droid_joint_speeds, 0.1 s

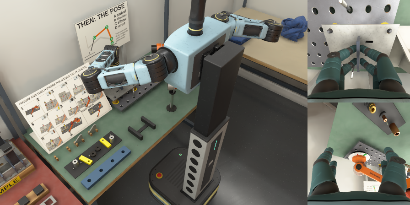R joints 97 144 -110 135 97 -62 -140, 251 -419 1041, 41 29 -87, -58 81 0, 112, tips 19 -66 131, 19 66 131, -19 66 131, -19 -66 131. L joints 70 44 -88 103 75 -79 -31, 450 145 966, 0 -6 -100, 2 100 -6, 0, tips 18 7 130, 19 -8 131, -19 -8 131, -19 7 130. Torso joints 825. Base. Camera -520 880 1987, 48 -52 -70, -74 -68 -1

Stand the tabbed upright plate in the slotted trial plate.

[0.00, 0.00, 0.00, 0.00, 0.00, 0.00, 0.00, 0.00, 0.000, 0.000, 0.000, 0.000, 0.000, 0.000, 0.000, 0.000, 0.000, 0.000, 0.000, 0.000, -0.03, -0.02, -0.01, -0.06, -0.02, 0.04, -0.03, 1.00, 0.000, 0.000, 0.000, 0.000, 0.000, 0.000, 0.000, 0.000, 0.000, 0.000, 0.000, 0.000, 0.000, 0.000, 0.000, 0.00]
